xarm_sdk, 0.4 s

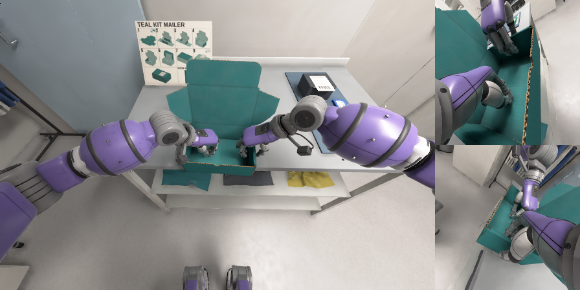R 438 -116 874, 8 -6 -100, 17 98 -5, 28, tips 15 25 124, 24 68 125, 6 68 125, -10 41 71. L 460 35 837, 5 2 -100, -50 87 -1, 0, tips 15 -46 123, 21 -51 124, 5 -47 123, -10 -43 56. Base. Head 0 54. Camera 149 0 1326, 58 0 -81, 0 -100 0
right.set_servo_cartesian([438.2, -115.8, 873.7, -177.4, 4.9, 170.3])
right.set_gripper_position(248)
right.move_thumb(14.8, 24.9, 124.4)
right.move_index(23.8, 68.1, 125.2)
right.move_middle(6.4, 67.8, 125.0)
right.move_ring(-10.0, 41.4, 71.0)
left.set_servo_cartesian([459.7, 35.1, 836.6, -179.6, 3.1, -149.9])
left.set_gripper_position(0)
left.move_thumb(14.5, -46.2, 123.1)
left.move_index(21.3, -51.1, 123.9)
left.move_middle(5.4, -46.8, 123.0)
left.move_ring(-10.4, -43.0, 55.7)
base.move(0.0, 0.0, 0.0)
head.move(0.0, 54.5)

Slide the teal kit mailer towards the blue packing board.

right.set_servo_cartesian([437.8, -116.7, 873.9, -176.9, 4.1, 170.5])
right.set_gripper_position(252)
right.move_thumb(14.7, 25.0, 124.4)
right.move_index(23.7, 68.1, 125.8)
right.move_middle(6.4, 67.9, 124.9)
right.move_ring(-10.6, 39.9, 72.7)
left.set_servo_cartesian([458.7, 37.0, 829.7, -180.2, 2.9, -149.9])
left.move_thumb(21.1, -82.3, 100.5)
left.move_index(19.1, -34.7, 115.9)
left.move_middle(4.4, -31.8, 113.0)
left.move_ring(-10.4, -42.5, 56.0)
base.move(-0.1, -0.1, 0.0)
head.move(0.2, 54.4)
